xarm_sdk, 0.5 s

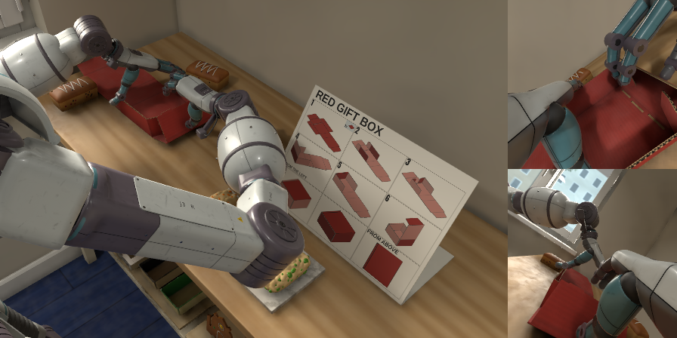R 647 137 85, 9 62 -78, 12 77 63, 85, tips 22 7 153, 30 112 155, 6 112 154. L 658 288 51, -1 0 -100, -97 22 1, 119, tips 18 45 129, 38 -177 119, 7 -189 127. Base. Camera -119 -759 938, 56 46 -68, 64 -77 0
right.set_servo_cartesian([646.9, 136.7, 84.7, 141.1, -0.1, 171.3])
right.set_gripper_position(604)
right.move_thumb(21.6, 6.8, 153.3)
right.move_index(29.5, 112.0, 154.6)
right.move_middle(6.1, 111.8, 154.2)
left.set_servo_cartesian([657.9, 288.0, 51.2, 179.5, 0.0, -102.8])
left.set_gripper_position(850)
left.move_thumb(17.5, 44.8, 129.2)
left.move_index(37.7, -177.3, 119.4)
left.move_middle(6.6, -188.6, 126.6)
base.move(0.0, 0.0, 0.0)

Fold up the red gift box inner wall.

right.set_servo_cartesian([642.6, 105.8, 54.9, 144.8, 0.0, 171.2])
right.set_gripper_position(589)
right.move_thumb(21.8, 9.1, 153.3)
right.move_index(29.6, 111.9, 154.7)
right.move_middle(6.1, 111.6, 154.2)
left.set_servo_cartesian([655.2, 286.9, 55.1, 176.7, -0.1, -102.8])
left.move_thumb(18.8, 44.9, 129.8)
left.move_index(37.2, -177.6, 118.8)
left.move_middle(5.8, -189.6, 125.6)
